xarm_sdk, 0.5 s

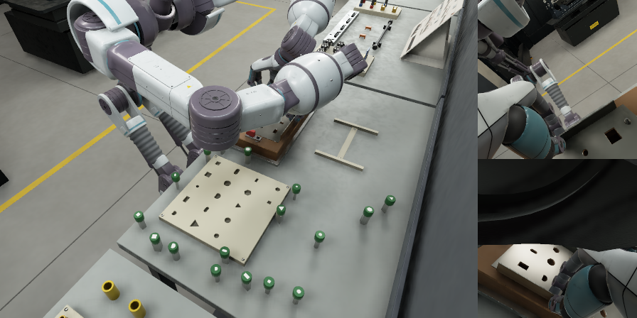R 589 106 916, -2 -3 -100, -100 -7 2, 0, tips 23 50 152, 31 67 153, 6 68 154. L 415 176 915, -1 -2 -100, 100 7 -2, 0, tips 22 -51 152, 30 -67 153, 6 -68 153. Base. Camera 925 -699 1567, -41 57 -71, 82 58 0
right.set_servo_cartesian([589.3, 106.2, 915.5, 179.0, -1.4, -85.9])
right.set_gripper_position(0)
right.move_thumb(22.9, 50.3, 152.3)
right.move_index(30.9, 66.7, 153.2)
right.move_middle(6.3, 67.6, 153.9)
left.set_servo_cartesian([415.3, 176.2, 914.8, -179.1, 1.1, 94.3])
left.set_gripper_position(0)
left.move_thumb(22.2, -50.7, 151.7)
left.move_index(29.9, -67.3, 153.4)
left.move_middle(6.4, -68.0, 152.8)
base.move(0.0, 0.0, 0.0)

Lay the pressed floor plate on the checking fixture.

right.set_servo_cartesian([587.1, 106.0, 915.0, 179.1, -1.4, -85.9])
right.move_thumb(24.0, 72.3, 143.7)
right.move_index(29.6, 53.5, 148.4)
right.move_middle(6.6, 60.3, 150.2)
left.set_servo_cartesian([414.0, 176.4, 913.8, -179.2, 1.1, 94.2])
left.move_thumb(23.9, -70.2, 143.6)
left.move_index(28.8, -54.2, 147.7)
left.move_middle(6.4, -62.3, 151.3)
base.move(-0.1, -0.2, 0.0)
